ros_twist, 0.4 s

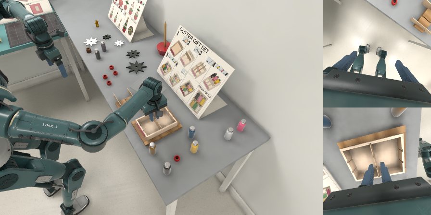R 537 -435 63, 1 0 -100, -96 29 -1, 20. L 352 -9 231, 0 0 -100, 0 -100 0, 110. Base. Camera 120 -860 868, 47 43 -78, 67 -74 0

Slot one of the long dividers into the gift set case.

right_twist: {linear: {x: -0.027, y: 0.175, z: 0.024}, angular: {x: 0.00, y: 0.02, z: 0.00}}
right_gripper: {position: 0.020}
left_twist: {linear: {x: 0.000, y: 0.000, z: 0.000}, angular: {x: 0.00, y: 0.00, z: 0.00}}
left_gripper: {position: 0.110}
cmd_vel: {linear: {x: 0.000, y: 0.000}, angular: {z: 0.000}}
